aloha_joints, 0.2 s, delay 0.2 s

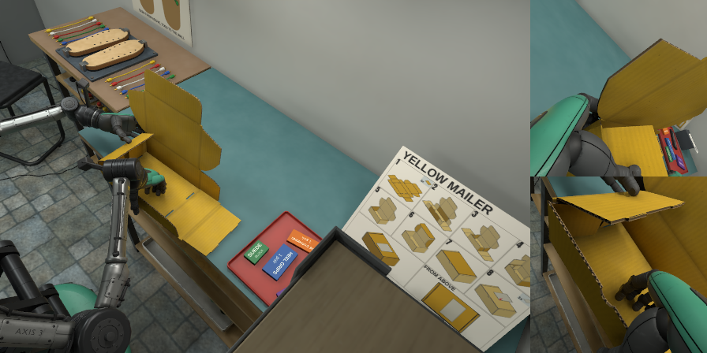R joints 40 29 -46 108 41 -83 17, 458 -52 24, -17 -8 -98, 81 56 -18, 70, tips 15 6 125, 21 86 125, 4 97 123, -12 85 122, -27 86 110. L joints 23 32 -20 88 104 -44 30, 551 97 92, -6 -100 -4, -96 4 28, 69, tips 18 -12 125, 21 -95 127, 4 -97 125, -12 -98 122, -28 -98 106. Torso joints 272. Base. Camera 254 -634 826, 50 40 -76, 71 -70 10
[0.394, 0.564, -0.355, 1.530, 1.817, -0.765, 0.525, 0.72, 0.018, -0.012, 0.125, 0.021, -0.095, 0.127, 0.004, -0.097, 0.125, -0.012, -0.098, 0.122, -0.028, -0.098, 0.106, 0.703, 0.515, -0.802, 1.889, 0.711, -1.451, 0.304, 0.73, 0.015, 0.006, 0.125, 0.021, 0.086, 0.125, 0.004, 0.097, 0.123, -0.012, 0.085, 0.122, -0.027, 0.086, 0.110, 0.272, 0.000, 0.000, 0.000]

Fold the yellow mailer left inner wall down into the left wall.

[0.268, 0.587, -0.410, 1.709, 1.582, -0.409, 0.633, 0.74, 0.015, -0.008, 0.125, 0.021, -0.093, 0.126, 0.004, -0.094, 0.125, -0.012, -0.096, 0.122, -0.027, -0.094, 0.107, 0.706, 0.502, -0.817, 1.842, 0.734, -1.475, 0.289, 0.71, 0.015, 0.007, 0.125, 0.021, 0.087, 0.126, 0.005, 0.093, 0.126, -0.012, 0.086, 0.122, -0.027, 0.086, 0.110, 0.271, 0.000, 0.000, 0.000]
